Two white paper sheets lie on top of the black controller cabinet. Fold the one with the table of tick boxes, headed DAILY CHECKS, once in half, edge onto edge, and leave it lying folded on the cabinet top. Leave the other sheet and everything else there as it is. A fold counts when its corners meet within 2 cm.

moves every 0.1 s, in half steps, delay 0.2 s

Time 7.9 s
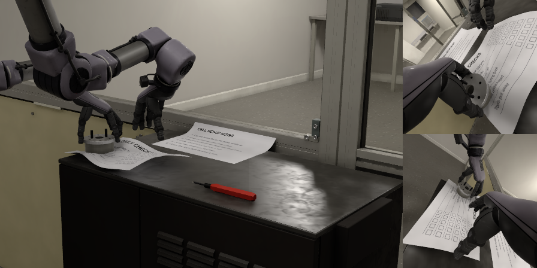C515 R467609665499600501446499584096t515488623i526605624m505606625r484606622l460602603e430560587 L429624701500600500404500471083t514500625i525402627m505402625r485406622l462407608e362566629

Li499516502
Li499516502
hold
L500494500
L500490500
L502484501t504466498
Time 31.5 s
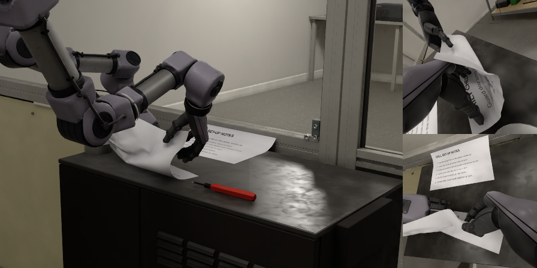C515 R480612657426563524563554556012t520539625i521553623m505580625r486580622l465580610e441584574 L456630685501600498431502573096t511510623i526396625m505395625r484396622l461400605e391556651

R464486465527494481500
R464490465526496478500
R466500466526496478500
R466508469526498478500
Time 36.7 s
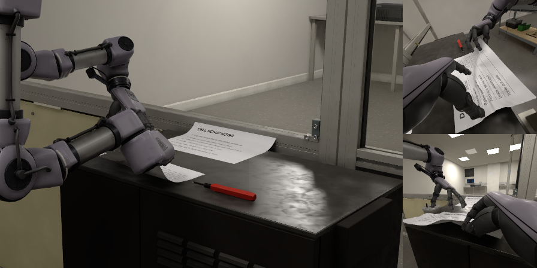C515 R464618632461565566555459573012t521539625i521553623m505580625r486580622l465580610e417591522 L446617675475593472419496558096t517502624i526397625m505357610r480359601l457382591e388563645

Lt500504499i500501500
Lt500501500i500503501m500497498l499497496
Li500503501m500497499
Lt499503499i500504501m500498498
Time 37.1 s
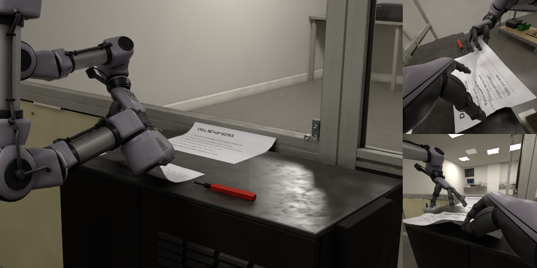C515 R464618632461565566555459573012t521539625i521553623m505580625r486580622l465580610e417591522 L446617675475593472419496558096t517508624i526395625m505352606r480358600l457381590e388563645

Lm500499499l499497496
Lt499504499
Li500503500l499497496
Lt500500501i500503500l499497496
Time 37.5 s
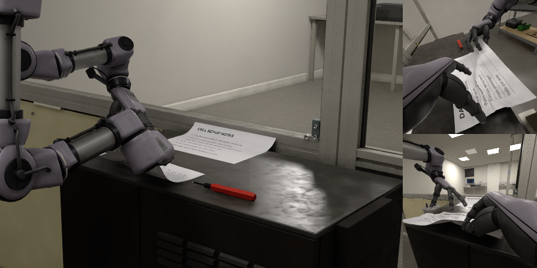C515 R464618632461565566555459573012t521539625i521553623m505580625r486580622l465580610e417591522 L446617675475593472419496558096t516511623i525400626m505349604r480358600l456380589e388563645

Li500504500
Lt500499500i500505500l499497496
Lt500496500i499505500
Lt500497501i499506500l499497496
Lt500502500i499505500l499497496
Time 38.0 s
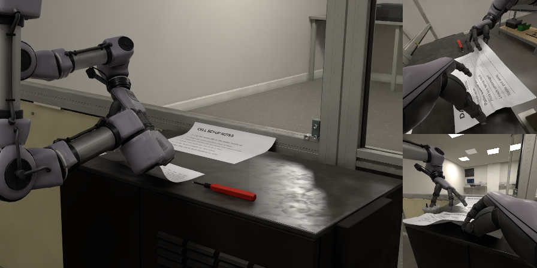C515 R464618632461565566555459573012t521539625i521553623m505580625r486580622l465580610e417591522 L446617675475593472419496558096t516510623i525407626m505349604r480358600l456379587e388563645

hold
L501510496500498500500t500498500i500502500
L503520490500494500500t501494501
R501500498 L503524487500494500500t501495501
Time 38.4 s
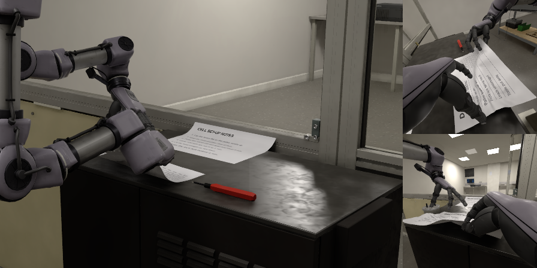C515 R464618632461565566555459573012t521539625i521553623m505580625r486580622l465580610e417591522 L446618674476593472419496558096t516510624i524412626m505349604r480358600l456378586e388563645

L503520490500496500500t500503499
L502516494500496500500
L500514497
L500514500t500503499
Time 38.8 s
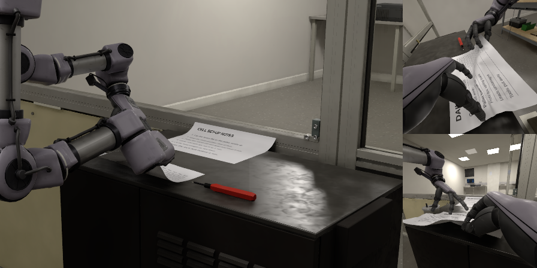C515 R464618632461565566555459573012t521539625i521553623m505580625r486580622l465580610e417591522 L447622672477593470416496555096t516509624i524412626m505349604r480358600l456378585e387565643

L500512500t500503499
hold
L500502500t500501500l500499499
Lt500499501
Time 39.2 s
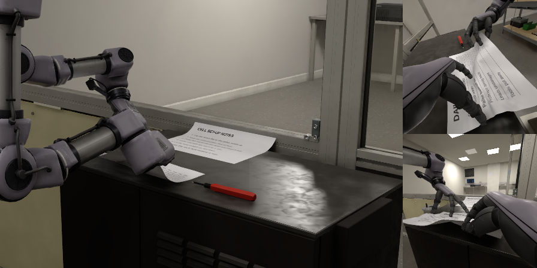C515 R464618632461565566555459573012t521539625i521553623m505580625r486580622l465580610e417591522 L447625672477593470416496555096t516513622i524412626m505349605r480358600l456378585e387565644

Lt500498501
Lt502504499
Lt502494501
Lt500493501l500501501
Lt499494501
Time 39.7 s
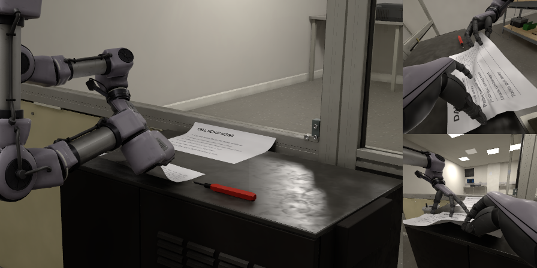C515 R464618632461565566555459573012t521539625i521553623m505580625r486580622l465580610e417591522 L447625672477593471416496555096t517513623i524412626m505349604r480358600l455377584e387565644

Lt498503499l500501501
Lt499504499l500501501
Lt499504499
Lt500503500
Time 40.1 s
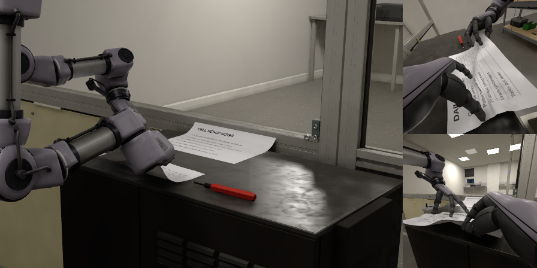C515 R464618632461565566555459573012t521539625i521553623m505580625r486580622l465580610e417591522 L447625672477593471416496554096t516509623i524412626m505349605r480358600l456378586e387565644

hold
Lt500498500
Lt501492501
Lt501495501
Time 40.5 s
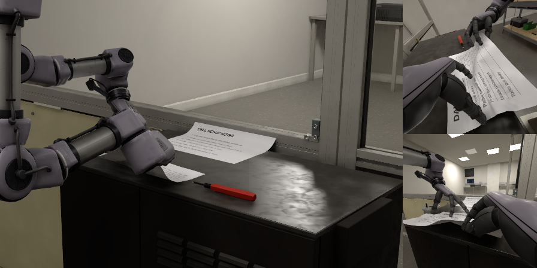C515 R464618632461565566555459573012t521539625i521553623m505580625r486580622l465580610e417591522 L447625672477593471416496555096t516512623i524412626m505349605r480358600l456379586e387565644

Lt500503500
Lt499505500
L500504500
L500508500t500495501
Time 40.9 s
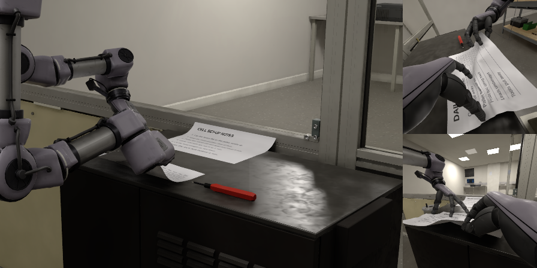C515 R464618632461565566555459573012t521539625i521553623m505580625r486580622l465580610e417591522 L447625672477593471416496555096t516509624i524412626m505349604r480358600l456379586e387565644

L501508498t501490501
L501506498t501496501
L501508498t500504499
L501508498t500505500
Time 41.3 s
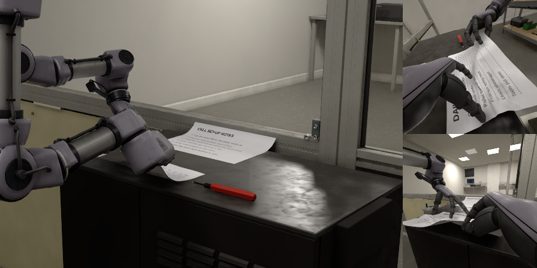C515 R464618632461565566555459573012t521539625i521553623m505580625r486580622l465580610e417591522 L447626672477593471416496554096t516505624i524412626m505349604r480358600l456379586e387564644

L503508500t499504499
L503508500t500500499
Lt500495500
Lt500499500
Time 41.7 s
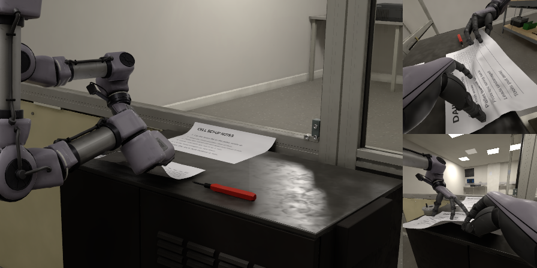C515 R464618632461565566555459573012t521539625i521553623m505580625r486580622l465580610e417591522 L447628672477593470416496555096t516510624i524412626m505349604r480358600l456379586e388564645

Lt499504499
Lt500505500
Lt500504499
Lt500501500
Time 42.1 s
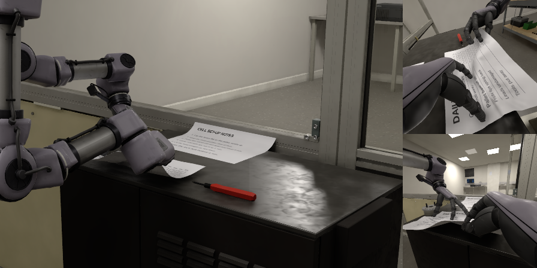C515 R464618632461565566555459573012t521539625i521553623m505580625r486580622l465580610e417591522 L447628672477593471416496555096t516510623i524412626m505349604r480358600l456379586e388564645

Lt500498500
hold
hold
Lt500502500
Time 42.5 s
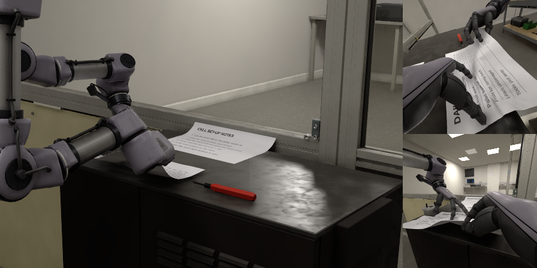C515 R464618632461565566555459573012t521539625i521553623m505580625r486580622l465580610e417591522 L447628672477593471416496554096t516511623i524412626m505349604r480358600l456379586e388564645

Lt500504500
L500504500500498500500t500502500
L499512502500496500500t501494501
L497516500500496500500t501489502
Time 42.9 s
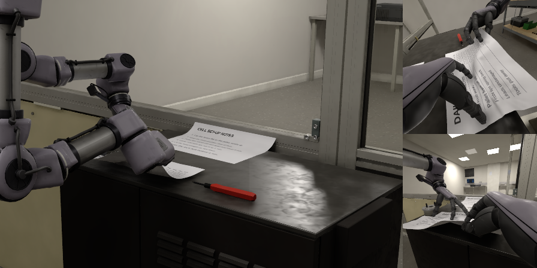C515 R464618632461565566555459573012t521539625i521553623m505580625r486580622l465580610e417591522 L447628672477593471416496554096t516512623i524412626m505349604r480358600l456379586e388564645

L498514499t501493501
R505494507492498506500 L500510497t499504499
R510484516482498516500 Lt499504500
R516476524473498519500 L498510499t499504499i500498500
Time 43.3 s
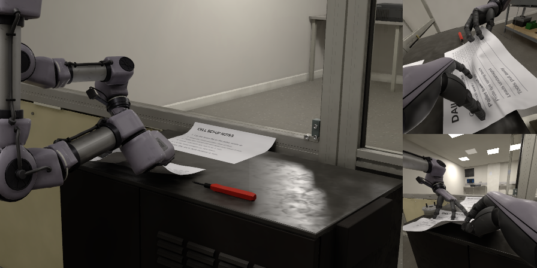C515 R464618632461565565555460573012t521539625i521553623m505580625r486580622l465580610e417592523 L447630672478593470415497553096t517504624i524413625m505349605r480358600l456379586e387564645

R519476524469500521500 Li500497500
R521480525469500521500 Lt500500499i500496500
R521484525471500522500 Lt500502499
R522486529471500522500 Lt500504499i500495500
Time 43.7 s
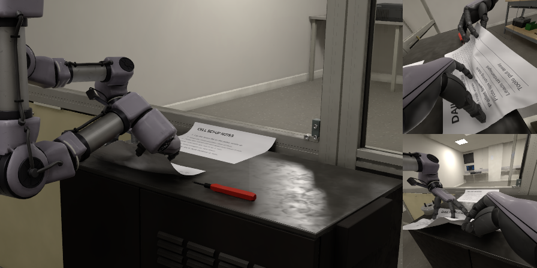C515 R467614637450570552559483579012t521539625i521553623m505580625r486580622l465580610e422593535 L447630672478593469415498553096t516509623i524413625m505349605r480358600l456379586e387564646

R522486529470500520500
R522490529470498520500 Lt499503499
R526496532469498521500 Lt500499500
R527502533469500521500 Lt500498501i500497500
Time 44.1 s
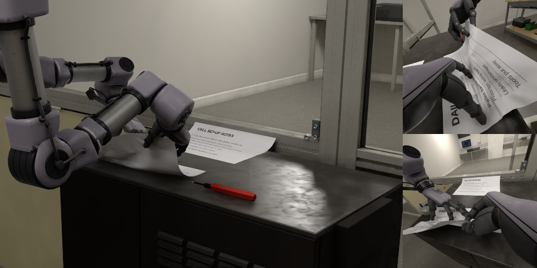C515 R471611642439570536559510580012t520539625i521553623m505580625r486580622l465580610e432592550 L447630672478593469415498553096t516513623i524411625m505349605r480358600l456379586e387564646

R524506531470500520500 Lt500499501
R523508532470500520500 Lt500499500i500498500
R524510533470502520500 Lt501495501i500499501
R524514531470504517500 Li500500501
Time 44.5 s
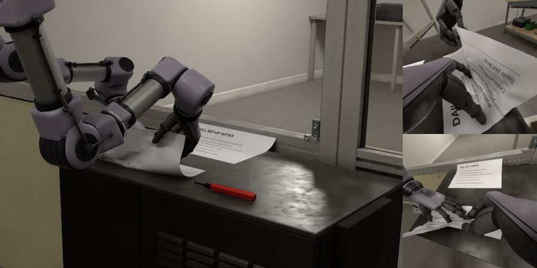C515 R476611649427565521555538575012t520539625i521552623m505580625r486580622l465580610e442587566 L447631672478593469415498553096t516512623i524411625m505349605r480358600l456379586e387564646

R522518529470506514500 Lt500500501
R515516520477506509500 Lt499504499
Lt499503499i500499499
Lt499500500i500497498
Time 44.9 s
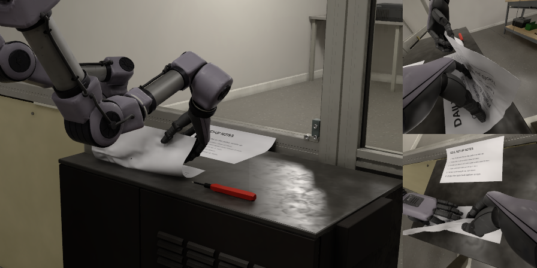C515 R481614655420559510551559562012t520539625i521552623m505580625r486580622l465580610e449579579 L447630672479593469415498553096t516509624i524412626m505349605r480358600l456379586e387564646

Lt500499500i500496498
Lt500501500i500497499
Lt500501500i500498501
Lt501500500i500502502
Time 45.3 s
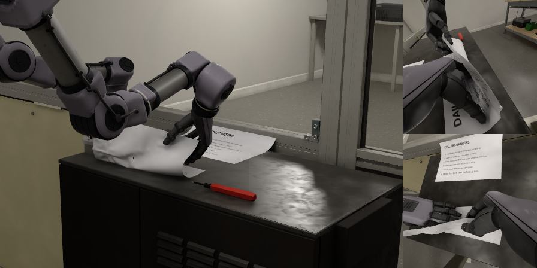C515 R481615656419559509551561560012t520539625i521552623m505580625r486580622l465580610e449579579 L447631672478593469415498553096t516510623i524411624m505349605r480358600l456379586e387564646

Lt501496501i499505502
Li499506502
Lt500499500i500504501
hold
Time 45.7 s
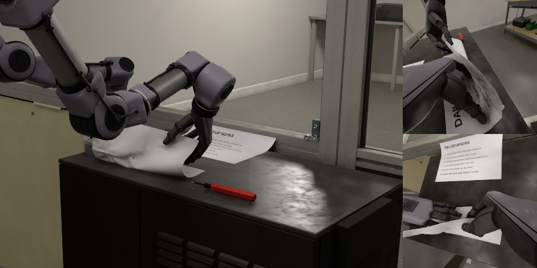C515 R481615656420559509551561560012t520539625i521552623m505580625r486580622l465580610e449579579 L448630672479593469415498553096t517509624i524413626m505349605r480358600l456379586e387564646

Lt499502500i500501500
Lt499503499i500499499
Lt499502499i500497498
Lt500498500i500496498
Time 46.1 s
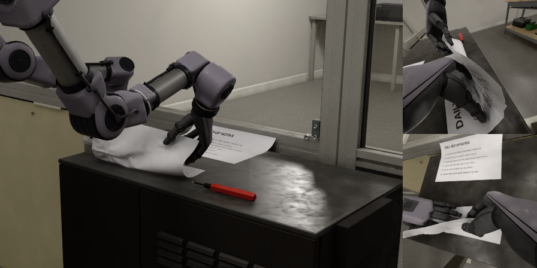C515 R481615656420559509551561560012t520539625i521552623m505580625r486580622l465580610e449579579 L448630672479593469415498553096t516509624i524414626m505349605r480358600l456379586e387564646

Lt500499500i500496499
Lt500503499
Li500501501
Lt500502500i499506502
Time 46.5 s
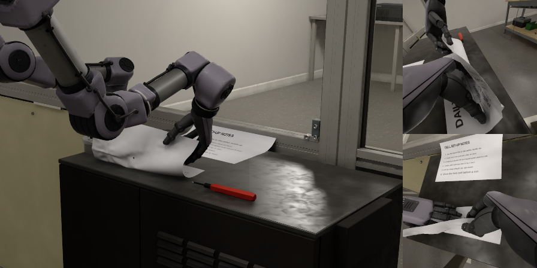C515 R481615656419559509551561560012t520539625i521552623m505580625r486580622l465580610e449579579 L447631672478593469415498553096t516510623i524411624m505349605r480358600l456379586e387564645

hold
Lt500497501i499506502
Lt501493501
Li500503501
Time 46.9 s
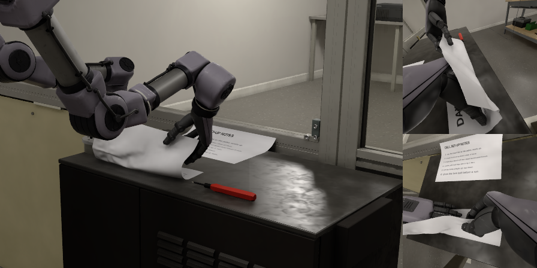C515 R481615656420559509551561560012t520539625i521552623m505580625r486580622l465580610e449579579 L448630672479593469415498553096t516512623i524413625m505349605r480358600l456379586e387564645

R497500500 L493510499t500499500i500501500
R495500503 L490510502t499504499i500499499 B500497500
R489500507 L485510506i500498499 B500494500
R488500508 L482510509t499504499i500498498 B500491500
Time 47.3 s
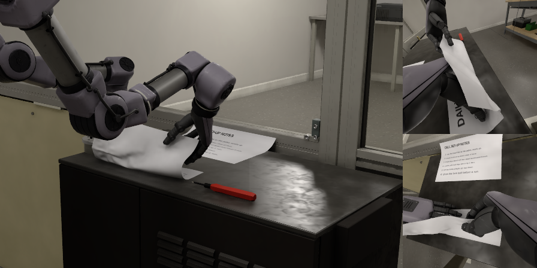C515 R481615656420559509551561560012t520539625i521552623m505580625r486580622l465580610e449579579 L447630672479593469415498553096t516507624i524413626m505349605r480358600l456379586e387564645

R483502511 L480508512t500504499i500499499 B500489500
R479502516 L477508515 B500487500
R479500516 L477506515t500499500i500502501 B500486500
R479500516 L477506515t500497501i499505502 B500486500
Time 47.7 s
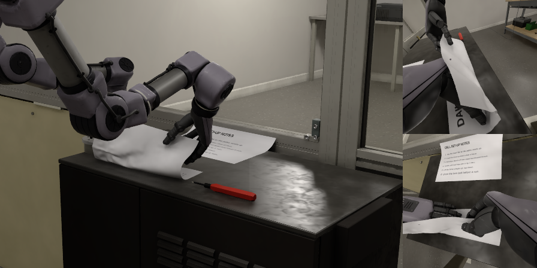C515 R481615656419559509551561560012t520539625i521552623m505580625r486580622l465580610e450579579 L447631672478593469415498553096t516513623i524411624m505349605r480358600l456379586e389565644

R480500515 L478506513i499506502 B500487500
R481500513 L478508513i499506502 B500488500
R485500511 L480510512t500498500i500504501 B500490500
R488500508 L484510507t500498501i500502501 B500493500
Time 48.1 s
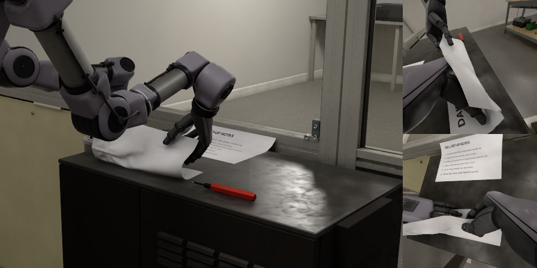C515 R481615656420559509551561560012t520539625i521552623m505580625r486580622l465580610e451579577 L448630672479593469415498553096t516510623i524414626m505349605r480358600l456379586e391567642

R493500505 L489510504t500500501i500498500
Lt500502500i500496499
Lt500498500i501494498
Li501494498
